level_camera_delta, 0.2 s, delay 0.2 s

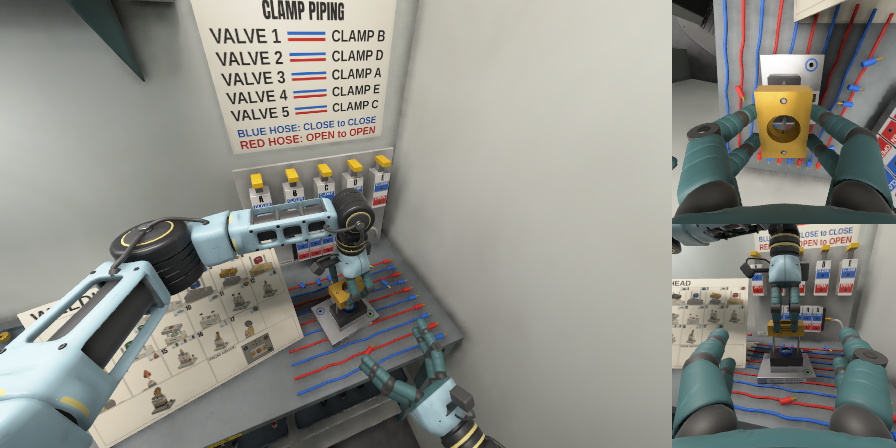R 112 459 204, -51 -7 86, 86 0 51, 112, tips 19 -66 131, 19 66 131, -19 66 131, -19 -66 131. L 31 469 347, 1 100 0, -51 0 86, 47, tips 19 31 130, 19 -32 131, -19 -32 131, -19 31 130. Base. Camera 1470, 0 62 78, 100 0 0

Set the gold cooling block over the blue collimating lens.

R500500500t500500500i500500500m500500500r500500500 L500513500500500500485t500475493i500544479m500544480r500459482 B500500500
